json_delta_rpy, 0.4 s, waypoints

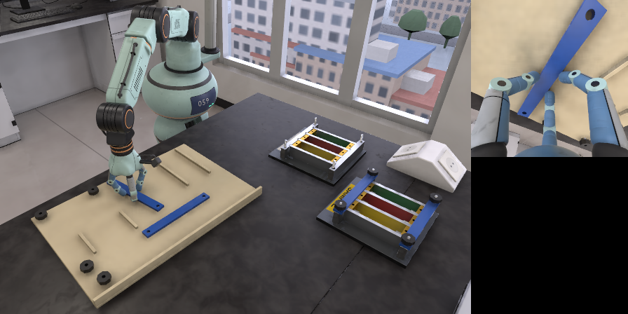R 366 -564 25, -1 0 -100, 12 -99 0, 34, tips 0 -26 147, 22 13 146, -21 12 147. Base. Camera 1139 -972 733, -54 61 -58, 75 66 0

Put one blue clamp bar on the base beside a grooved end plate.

{"arm": {"position": {"x": -0.1, "y": -2.1, "z": -0.3}, "grip": 0.19, "thumb": {"thumb_x": 0.0, "thumb_y": -1.4, "thumb_z": -0.2}, "index": {"index_x": -5.8, "index_y": -3.4, "index_z": 0.1}, "middle": {"middle_x": 6.3, "middle_y": -4.0, "middle_z": 0.2}}, "base": {"forward": 0.0, "left": -0.1, "turn_left": 0.0}}
